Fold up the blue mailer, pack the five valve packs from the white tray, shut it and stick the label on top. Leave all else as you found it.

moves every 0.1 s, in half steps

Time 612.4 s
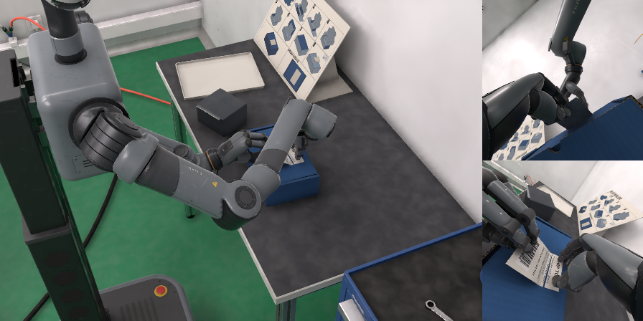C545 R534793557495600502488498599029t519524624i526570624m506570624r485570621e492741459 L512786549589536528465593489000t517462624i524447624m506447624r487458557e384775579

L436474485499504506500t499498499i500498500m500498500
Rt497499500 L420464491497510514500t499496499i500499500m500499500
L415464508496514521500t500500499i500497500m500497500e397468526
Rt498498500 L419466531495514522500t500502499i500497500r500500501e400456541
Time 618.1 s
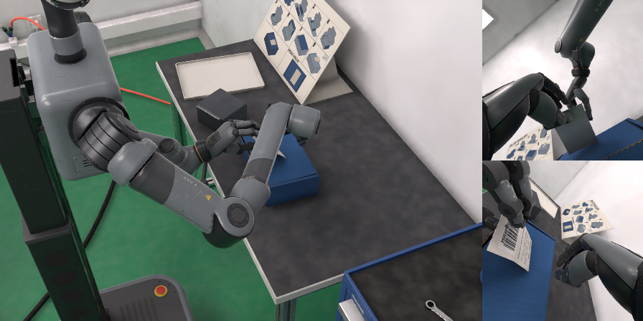C545 R536783556516598514496486599005t517536623i524558625m506557625r486558621e488743448 L505775548591530529472596491019t516472624i525437625m506437625r487459566e374773573

hold
Lt501500500
Lt501499499
Lt501498499
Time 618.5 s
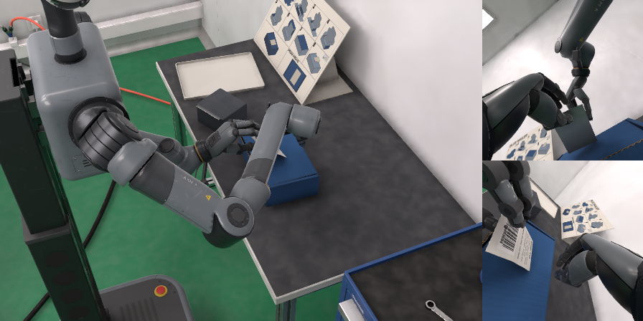C545 R536783556517598514496486599005t517536623i524558625m506557625r486558621e488743448 L505775548591530529472596491019t517473624i525437625m506437625r487459567e374773573

Lt500498499
Lt500498500
Lt500498500
hold
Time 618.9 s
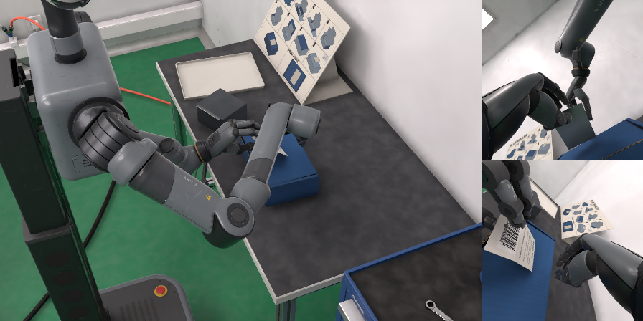C545 R536783556516598514496486599005t517536623i524558625m506557625r486558621e488743448 L505775548591530529472596491017t517470624i525437625m506437625r487459567e374773573

hold
Lt500499500
hold
hold
hold
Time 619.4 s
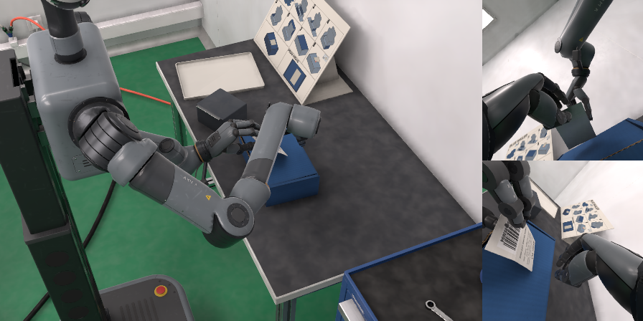C545 R536783556517598514496486599005t517536623i524558625m506557625r486558621e488743448 L505775548591530529472596491016t517469624i525437625m506437625r487459567e374773573

hold
hold
Lt499500500
hold
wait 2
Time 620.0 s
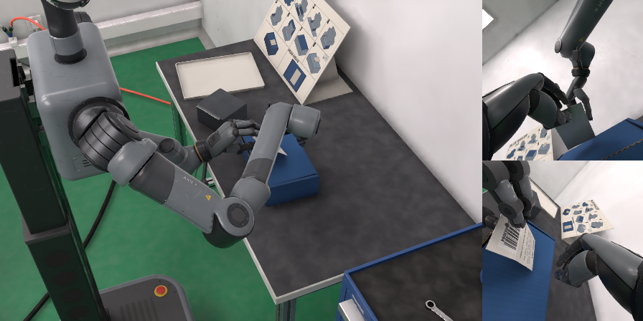C545 R536783556517598514496486599005t517536623i524558625m506557625r486558621e488743448 L505775548591530529472596491016t516469623i525437625m506437625r487459567e374773573

hold
hold
L500498500499504497500
L500498500497508496500
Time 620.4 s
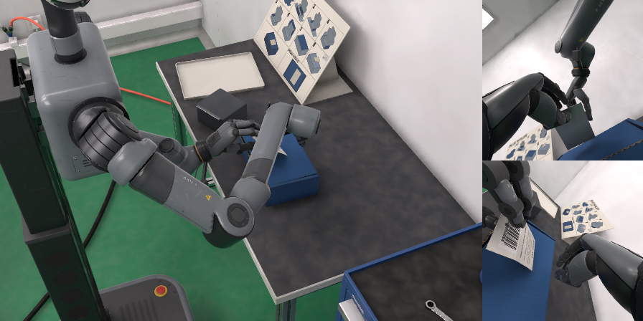C545 R536783556517598514496486599005t517536623i524558625m506557625r486558621e488743448 L506775548592529528472596491016t516469623i525437625m506437625r487459567e374773573

L500500500497514496500
L502500501496518494500t501501500
L504498502496520491500
L506498501496520491500
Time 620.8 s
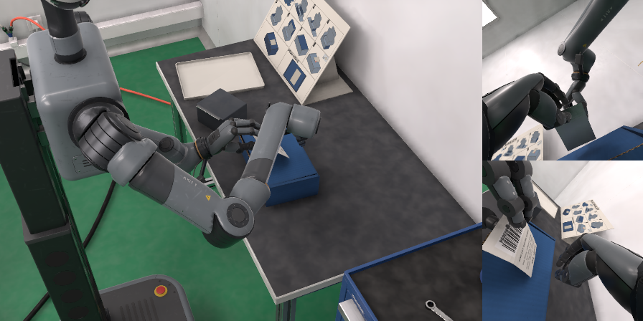C545 R536783556517598514496486599005t517536623i524558625m506557625r486558621e488743448 L506774548596525515476597492016t517470624i525437625m506437625r487459567e375773581

L508500502496518494500
L511502505496518494500
L522510509497514492500
L534518513499506493500
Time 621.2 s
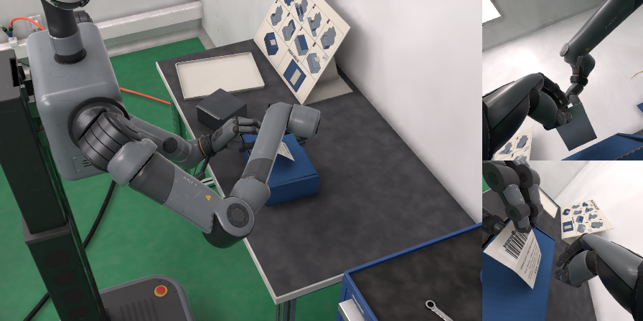C545 R536783556517598514496486599005t517536623i524558625m506557625r486558621e488743448 L509775548598520502480598492017t517470624i525437625m506437625r487459567e380772590

L532522512t500499500
L521522506500500500500
L503520499497500510500
L491520495495500520500t499500500
